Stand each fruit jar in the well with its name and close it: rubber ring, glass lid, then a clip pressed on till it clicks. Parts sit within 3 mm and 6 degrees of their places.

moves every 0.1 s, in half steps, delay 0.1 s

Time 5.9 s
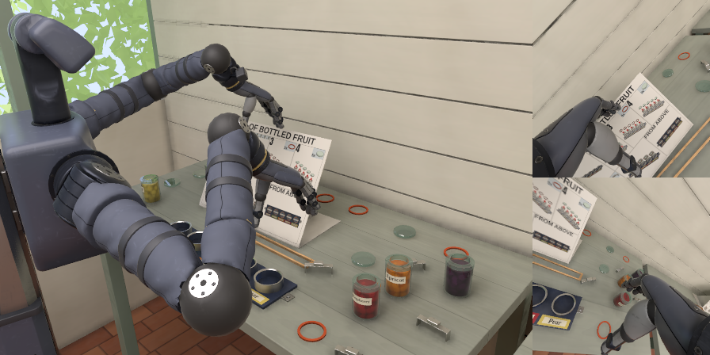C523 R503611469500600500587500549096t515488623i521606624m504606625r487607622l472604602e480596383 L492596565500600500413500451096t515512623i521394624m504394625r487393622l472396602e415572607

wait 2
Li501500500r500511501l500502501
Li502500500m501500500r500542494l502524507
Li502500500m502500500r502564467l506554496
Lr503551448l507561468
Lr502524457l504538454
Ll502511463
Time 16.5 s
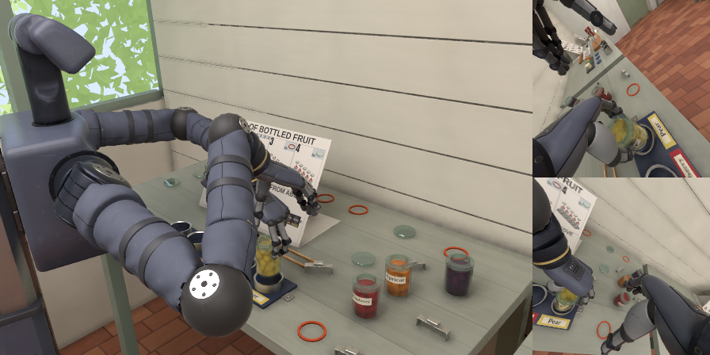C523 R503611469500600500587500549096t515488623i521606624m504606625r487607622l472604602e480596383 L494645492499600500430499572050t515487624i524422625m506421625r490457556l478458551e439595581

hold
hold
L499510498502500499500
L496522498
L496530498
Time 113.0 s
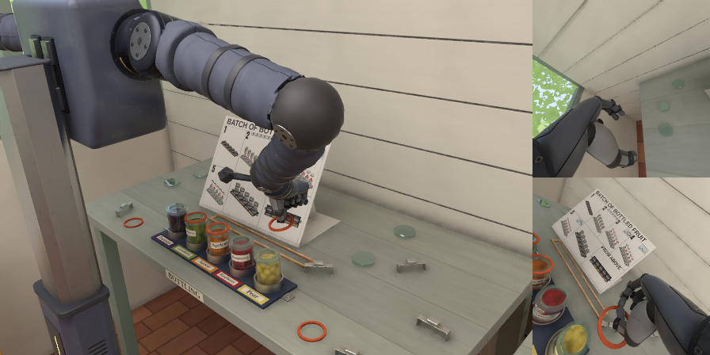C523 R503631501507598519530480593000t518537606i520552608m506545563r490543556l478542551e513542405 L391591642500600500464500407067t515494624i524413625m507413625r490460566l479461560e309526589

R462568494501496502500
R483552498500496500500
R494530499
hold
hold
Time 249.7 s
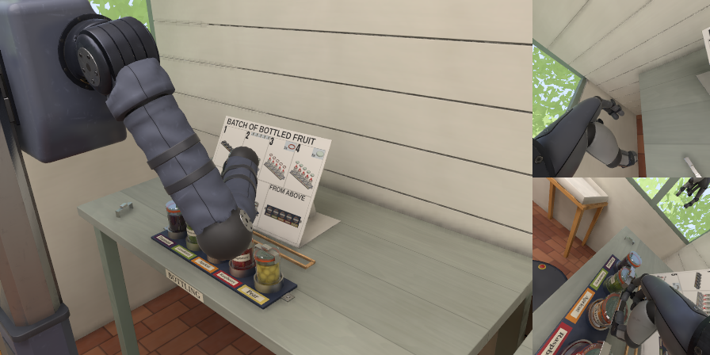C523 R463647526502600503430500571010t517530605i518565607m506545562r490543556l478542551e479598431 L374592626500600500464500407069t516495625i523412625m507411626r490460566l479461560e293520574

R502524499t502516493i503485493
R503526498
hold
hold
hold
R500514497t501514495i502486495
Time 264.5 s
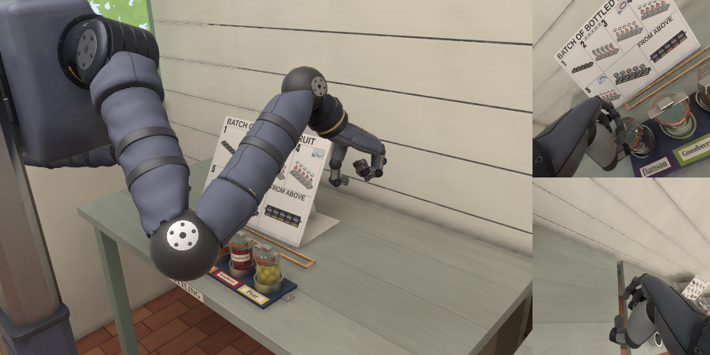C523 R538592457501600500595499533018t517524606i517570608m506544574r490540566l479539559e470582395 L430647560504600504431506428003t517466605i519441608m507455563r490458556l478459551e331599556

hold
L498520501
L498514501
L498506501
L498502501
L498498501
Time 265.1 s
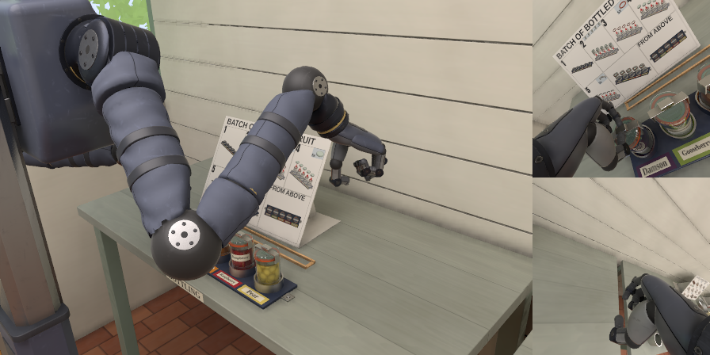C523 R538592457500600500595500533018t517524606i517570608m506544574r490540566l479539559e470582395 L430647560503600504431505428003t517466606i519442608m507455563r490458556l478459551e331599556

hold
hold
Lt502487493i502514492r500499500
Lt500495498i500505498
Lt500501500i500499500r500501500
Lt500503500i500498499r500501500
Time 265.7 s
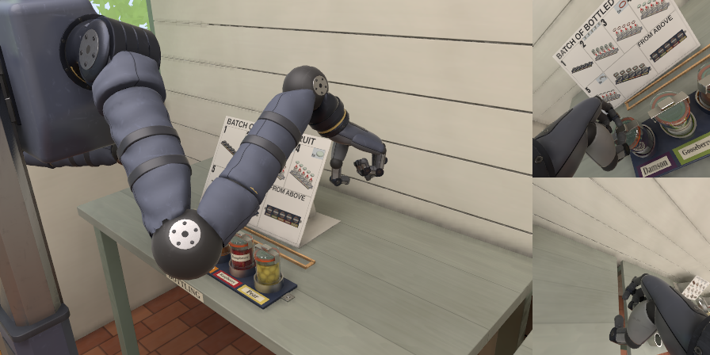C523 R539591457500600500595499533018t517524606i517570608m506544574r490540566l479539559e470582395 L430647560503600504431505428003t517466606i518442609m507455563r490457556l478459551e331599556

Lt500504501i500496500
Lt500505501i500496500
Lt500504500i500493500m500501505r500500503l500501501
Lt500502499i499495499m500501506r500501504l501502505
Li499497499m500499507r500501508l500501504
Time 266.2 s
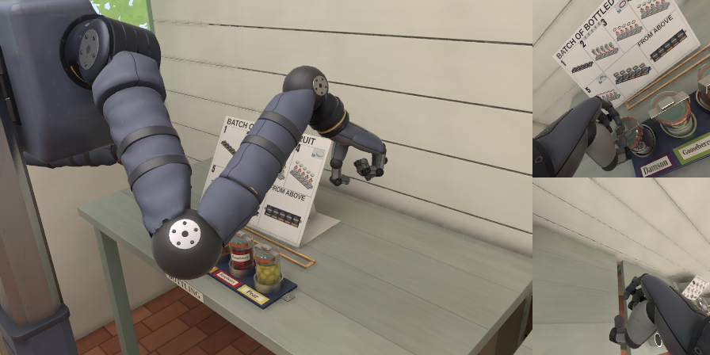C523 R539591457500600500595500533018t517524606i517570608m506544574r490540566l479539559e470582395 L430647560503600504431505428011t517472607i518436609m507456563r490458557l478459552e331599556

Lm500500506r500501506l500501503
Lm500500505l500500502
Lm500501504r500500502
Ll501500502
Lr500500501
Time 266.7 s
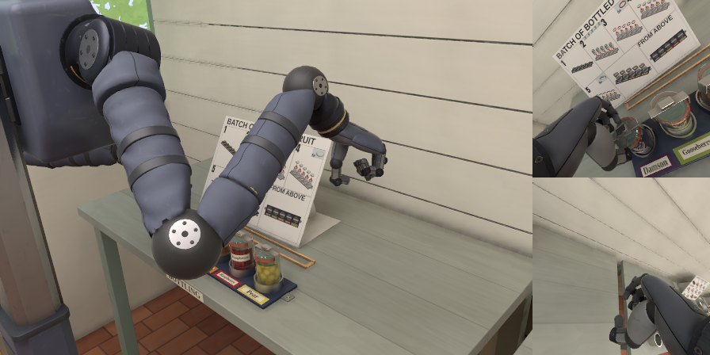C523 R538591457500600500595500533018t517524606i517570608m506544574r490540566l479539559e470582395 L430647560503600504431505428013t517473606i517433608m507456574r490460565l478461557e331599556

Ll500500502
L500496500t500504500i499496500l500500502
L500476500t499511501i498488501
L499454506t499511503i498487503
L496442528t499510503
L495440552t499505502
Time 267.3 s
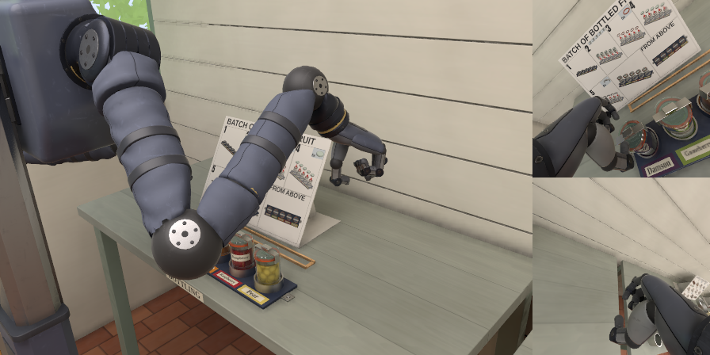C523 R538591457500600500595500533018t517524606i517570608m506544574r490540566l479539559e470582395 L429640561503600504431505428029t516483608i516422610m507457574r490460566l478461560e331598557

L494446573i500499500e493470559
L491452580e491464563
L492444565e495468552
L495432536e504478538
L498440514
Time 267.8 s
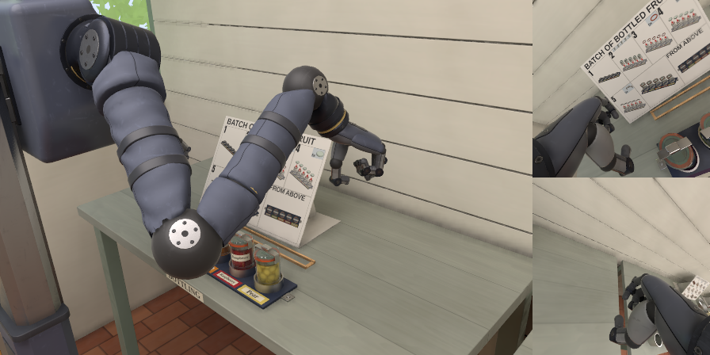C523 R538591458500600500595500533018t517524606i517570608m506544574r490540566l479539559e470582395 L427625578503600503431505428033t515487609i515420610m507457574r490460566l478461560e329591570

L501456504
L500476503
hold
hold
hold
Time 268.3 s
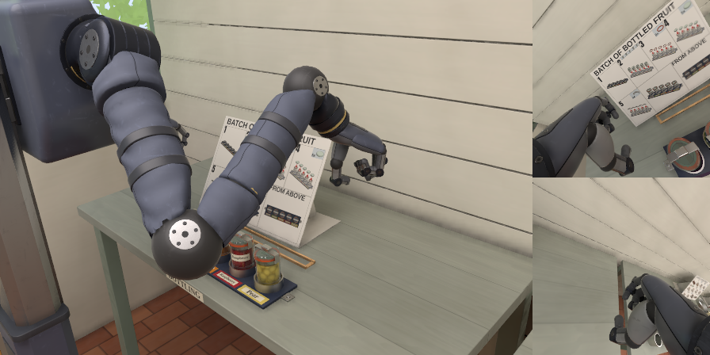C523 R539592457500600500595500533018t517524606i517570608m506544574r490540566l479539559e470582395 L427616579503600504431505428033t515487609i515420610m507457574r490460566l478461560e331589574

hold
hold
hold
hold
L500500500
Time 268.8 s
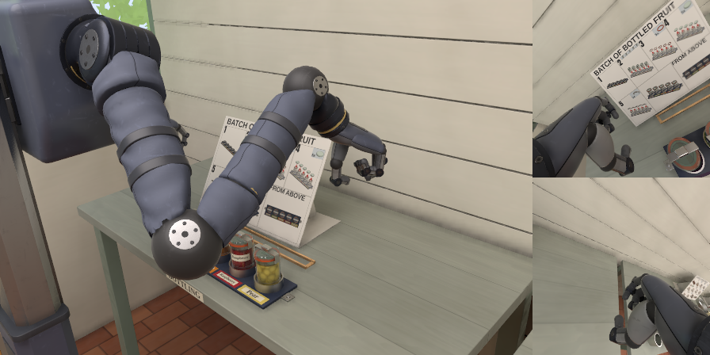C523 R539592457500600500595500533018t517524606i517570608m506544574r490540566l479539559e470582395 L427617579503600504431505428033t515487609i515420610m507457574r490460566l478461560e331589574

hold
hold
hold
hold
hold
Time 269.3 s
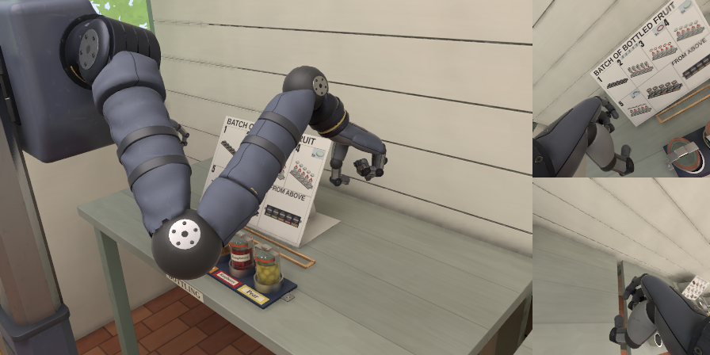C523 R538591457500600500595500533018t517524606i517570608m506544574r490540566l479539559e470582395 L427617579503600504431505428033t515487609i515420610m507457574r490460566l478461560e331589574

done
